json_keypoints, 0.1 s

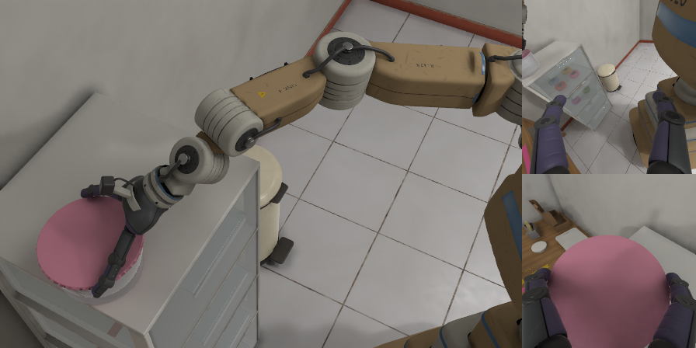R 740 -303 964, 80 -3 -60, -3 -100 0, 126, tips 0 -91 136, 0 90 137. L 285 90 972, 0 -89 -46, -97 11 -22, 126, tips 0 75 146, 0 -74 147. Camera 628 241 1795, -18 -57 -80, -96 29 0
{"right": {"points": [644.5, -299.9, 1036.3, 742.7, -230.3, 963.8, 737.7, -376.4, 964.1], "thumb": [0.0, -90.6, 135.7], "index": [0.0, 90.0, 136.5]}, "left": {"points": [284.5, 197.0, 1026.8, 214.0, 98.8, 955.4, 355.4, 82.1, 988.0], "thumb": [0.0, 74.6, 146.0], "index": [0.0, -74.1, 146.5]}}

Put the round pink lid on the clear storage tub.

{"right": {"points": [645.2, -300.3, 1050.7, 743.5, -230.8, 978.3, 738.5, -376.8, 978.7], "thumb": [0.0, -96.6, 130.7], "index": [0.0, 95.0, 132.5]}, "left": {"points": [284.1, 197.0, 1026.8, 213.6, 98.7, 955.3, 355.0, 82.1, 988.0]}}
